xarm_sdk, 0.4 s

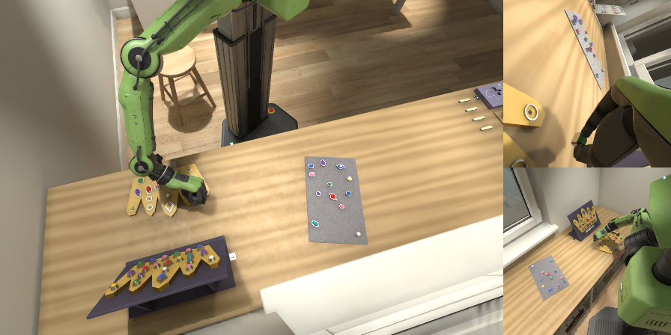R 279 -610 61, 49 -20 -85, 62 76 18, 5, tips 16 32 124, 16 59 125, 7 45 63, -10 43 56. Base. Camera 579 -661 882, -29 30 -91, 71 71 0
arm.set_servo_cartesian([279.0, -610.3, 61.5, 168.2, 30.0, 134.8])
arm.set_gripper_position(41)
arm.move_thumb(15.7, 31.9, 124.1)
arm.move_index(15.8, 58.5, 125.2)
arm.move_middle(6.8, 44.6, 62.9)
arm.move_ring(-9.8, 42.7, 56.1)
base.move(0.0, 0.0, 0.0)

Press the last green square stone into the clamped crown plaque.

arm.set_servo_cartesian([206.0, -617.7, 61.2, 171.7, 25.8, 142.1])
arm.set_gripper_position(0)
arm.move_thumb(16.5, 41.7, 121.1)
arm.move_index(17.3, 49.6, 122.6)
arm.move_middle(6.7, 44.6, 62.8)
arm.move_ring(-9.8, 42.8, 56.0)
base.move(0.1, -0.1, 0.0)
